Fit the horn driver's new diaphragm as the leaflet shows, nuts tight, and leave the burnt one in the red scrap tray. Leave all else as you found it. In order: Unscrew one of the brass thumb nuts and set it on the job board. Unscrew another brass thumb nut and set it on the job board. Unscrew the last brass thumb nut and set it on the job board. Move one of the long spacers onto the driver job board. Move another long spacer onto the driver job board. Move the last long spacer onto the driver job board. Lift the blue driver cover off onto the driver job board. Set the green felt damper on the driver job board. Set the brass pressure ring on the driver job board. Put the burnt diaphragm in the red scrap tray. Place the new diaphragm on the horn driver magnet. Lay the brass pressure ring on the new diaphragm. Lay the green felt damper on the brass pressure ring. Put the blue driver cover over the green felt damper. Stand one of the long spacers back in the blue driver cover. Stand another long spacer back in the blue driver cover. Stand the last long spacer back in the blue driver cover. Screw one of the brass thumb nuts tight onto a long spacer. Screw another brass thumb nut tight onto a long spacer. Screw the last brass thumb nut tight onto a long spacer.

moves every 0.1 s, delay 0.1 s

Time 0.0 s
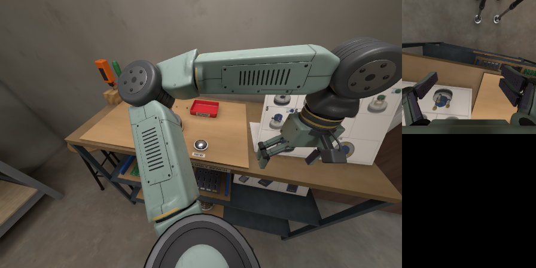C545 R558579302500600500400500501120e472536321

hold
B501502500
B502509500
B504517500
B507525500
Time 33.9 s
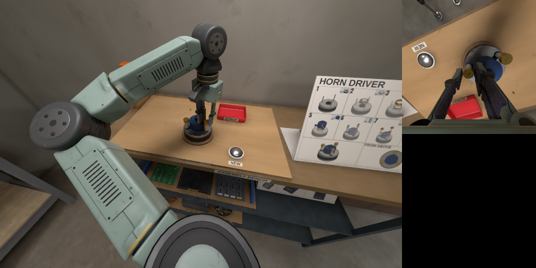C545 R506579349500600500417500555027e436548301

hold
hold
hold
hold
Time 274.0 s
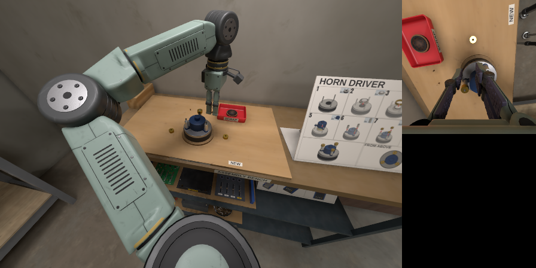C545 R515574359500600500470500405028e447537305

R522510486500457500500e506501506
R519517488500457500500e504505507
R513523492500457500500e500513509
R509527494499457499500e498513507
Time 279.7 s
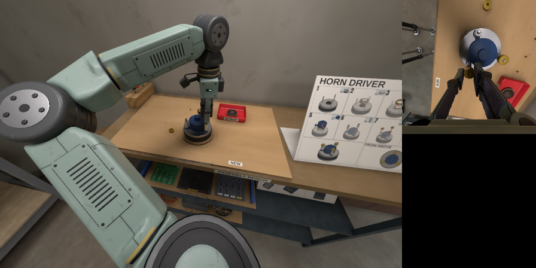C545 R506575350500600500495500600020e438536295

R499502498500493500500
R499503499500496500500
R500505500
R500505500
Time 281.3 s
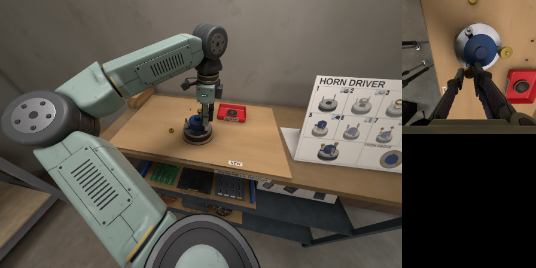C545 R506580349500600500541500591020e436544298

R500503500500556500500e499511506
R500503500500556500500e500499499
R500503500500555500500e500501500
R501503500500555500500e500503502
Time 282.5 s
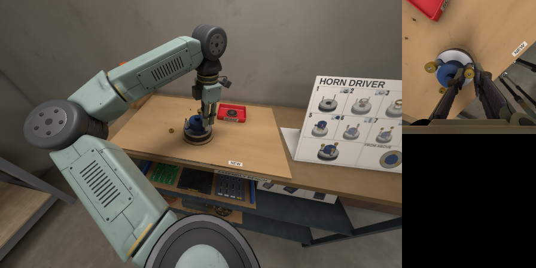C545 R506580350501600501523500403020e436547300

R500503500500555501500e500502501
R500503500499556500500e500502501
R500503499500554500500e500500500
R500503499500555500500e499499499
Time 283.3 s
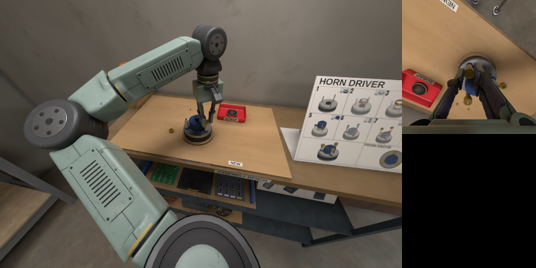C545 R506580350501600500404501473020e436547300

R499503500500554501500
R499503500500544500500e501504503
R500503501500534500515e500496498
R500503501500519501507
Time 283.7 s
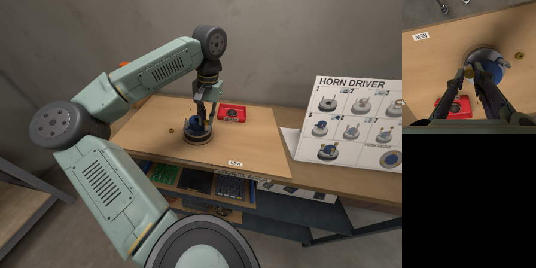C545 R506580350500600500412500548021e436547300

hold
R500500500500501500500
R500499499500498500500
R500500500500487500500
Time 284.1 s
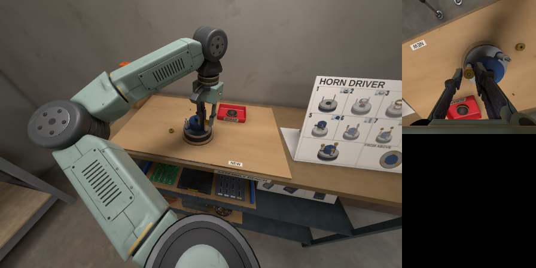C545 R506581350500600500415500552027e436547300

R500500500500475500500
R500500500500462500500
R499500500500451500500e502477485
R500499500500447500500e501483489
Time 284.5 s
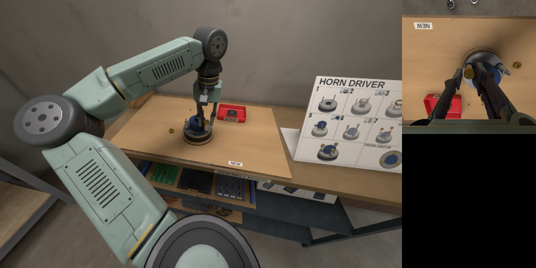C545 R506581350500600499401500510027e436543298

R500499500501446500500e501491494
R500500500500446500500e499500499
R500500500500447499500e499505502
R501499501500447500500e499501500
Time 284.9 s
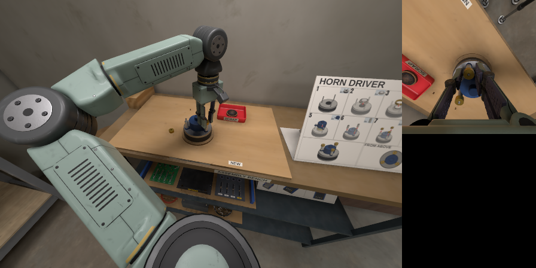C545 R506581350500600500424500435027e437539295

R500500500500446500500e500500500
R500500500500446500500e500499499
R500500500500446500500e500499499
R500499500500446500500e500500500
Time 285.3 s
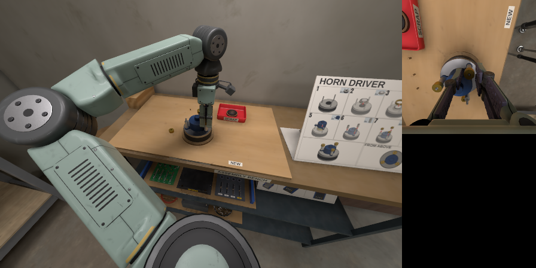C545 R506580350500600500496500400027e437539295

R500500500500446500500e500498499
R500500500500446500500e500500500
R500500500500447500500e500499499
R500500500500446500500e500500500
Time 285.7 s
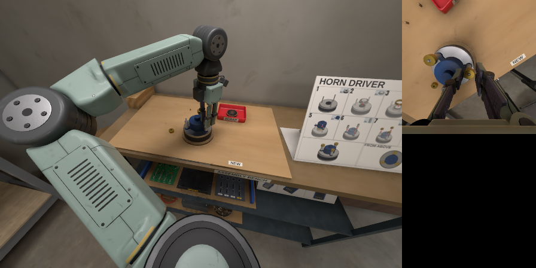C545 R506580350500600500577500436027e437538295

R500500500500445500500e500504503
R500500500500446500500e500501501
R499500500500446500500e501499500
R499500500500446500500e501500501
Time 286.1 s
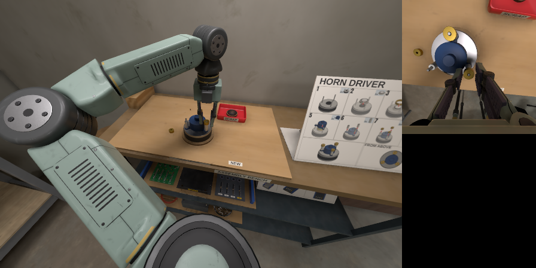C545 R506580350500600500599500512027e437539295

R500500500500445500500e501498499
R500500500500446500500e501499501
R500499500500446500500e501498500
R500500500500446500500e501499500
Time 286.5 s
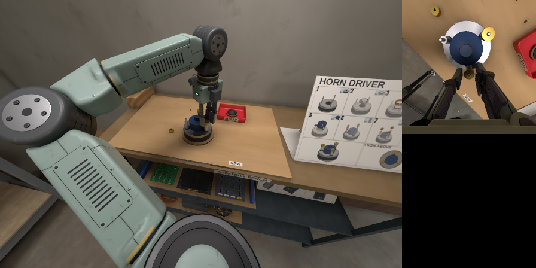C545 R506580350500600500567500574027e437538295

R500500500500448500500e501500501
R501500500500456500500e500502502
R500500500500468500500
R500500500500482500500
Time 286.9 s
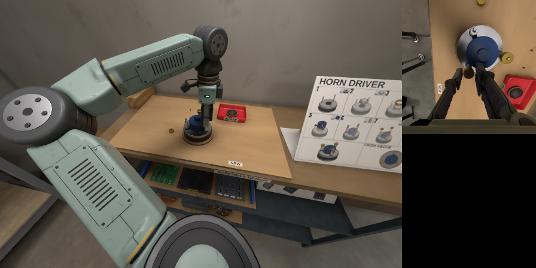C545 R506580350500600500497500600027e437538295

hold
hold
R500500500500500500484
hold
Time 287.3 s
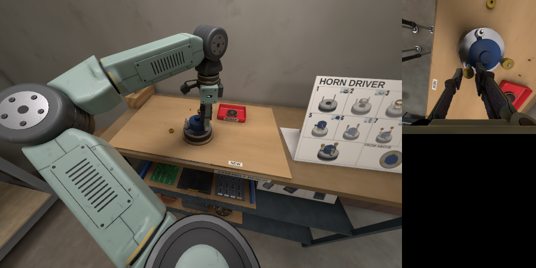C545 R506580350500600500492500600027e437537294

hold
hold
hold
hold
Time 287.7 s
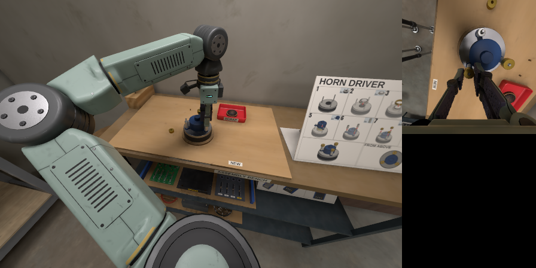C545 R506580350500600500492500600021e437537294

hold
hold
hold
hold
R500500501500513500500
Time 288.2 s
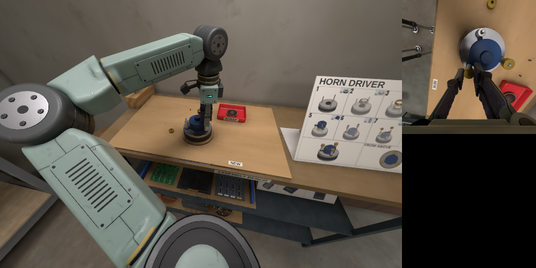C545 R506580350500600500492500600020e437537294

R500500501500527500500
R500500501500540500500e497520512
R500500501500549500500
R500500501500553500500
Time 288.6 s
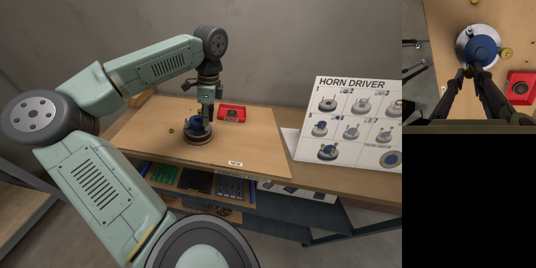C545 R506580350499600500536500593020e436544298

R500500501500555500500e499510505
R500500501500554500500e500504502
R500500500500555500500e500502501
R500500500500555500500e500499499
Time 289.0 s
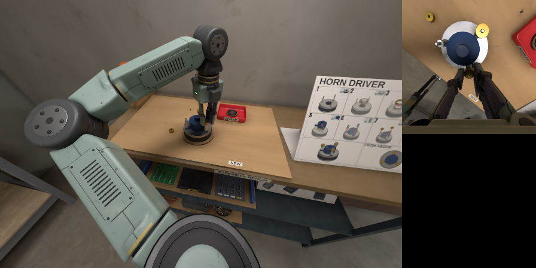C545 R506580350499600500593500537020e436547300

R500500500500554500500e500500500
R500500501500554500500e500498499
R500500501500553500500e500499500
R500500500500554500500e500500500
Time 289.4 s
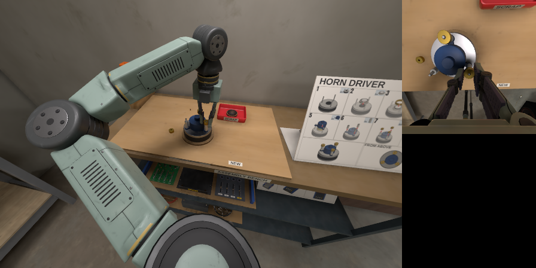C545 R506580350500600501591500458020e436547300

R500500500500554500500e500499499
R501500500500553500500e501500501
R501500500500553500500e501500501
R500500500500554500500e500503502
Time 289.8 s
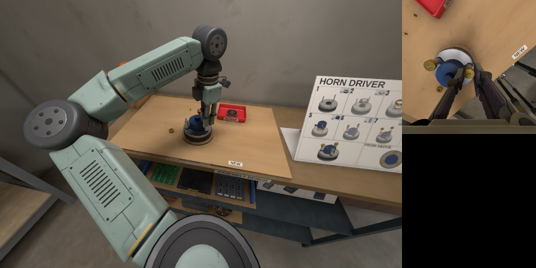C545 R506580350500600500531500405020e436547300

R500500500500554500500e500500500
R500500500500554500500e501499500
R500500500500554500500e501497499
R500500500500554500500e500498499
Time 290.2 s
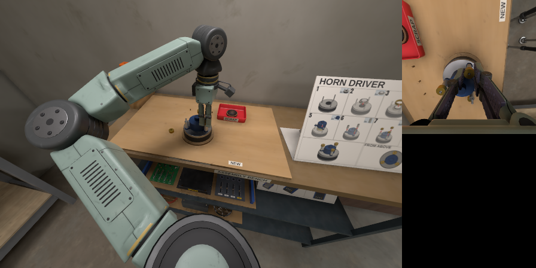C545 R506580350500600500451500413020e436547300

R500500500500553500500e500502501
R500500500500553500500e500502501
R500501500500553500500e500503502
R500501500500553500500e500498499
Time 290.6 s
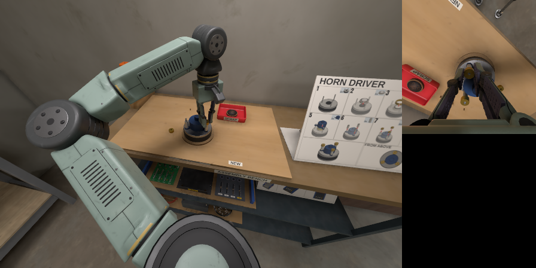C545 R506580350500600500403500475020e436548300

R500501500500553500500e500503502
R500501500500544500500e500507504
R500501500500533500514e500498499
R500501500500518500507
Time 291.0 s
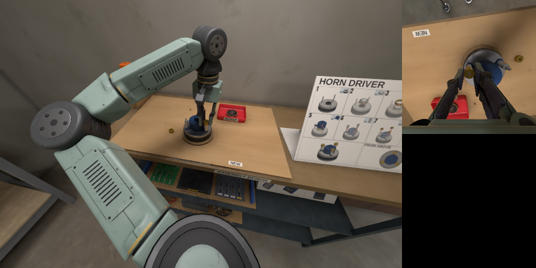C545 R506580350500600500410500544020e436548300

hold
hold
R500499500500498500500
R500499500500487500500e500492495
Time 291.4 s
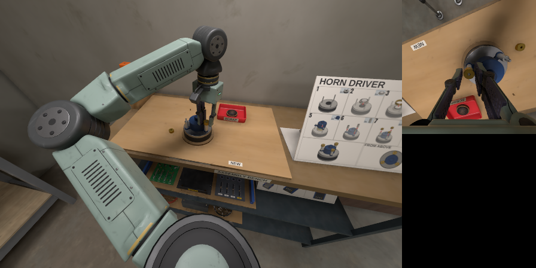C545 R506581350500600499415500553028e436548300

R500500500500474500500
R500500500500461500500
R500500500500452500500
R500500500500448500500e501487492
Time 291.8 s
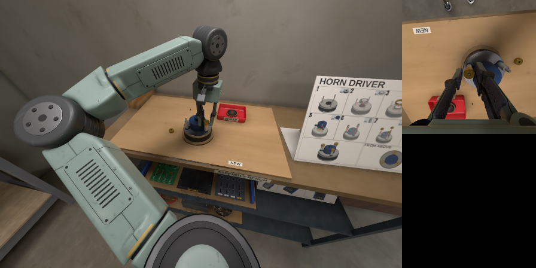C545 R506581350500600499402500518028e436543298

R500499500500446500500e501493495
R500500500500446500500e500498498
R500500500501446500500e499501500
R500500500501446500500e500498498
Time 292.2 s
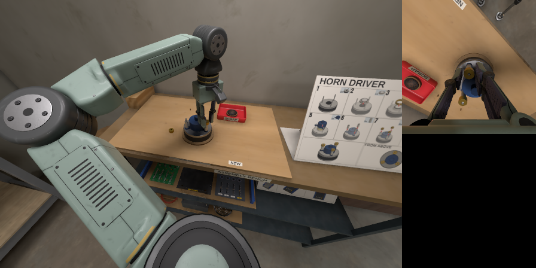C545 R506580350500600500424500435028e437539295

R500500500500446500500e500500500
R500500500500447500500e500499500
R500500501500446500500e500499500
R500500500500447500500e499504502
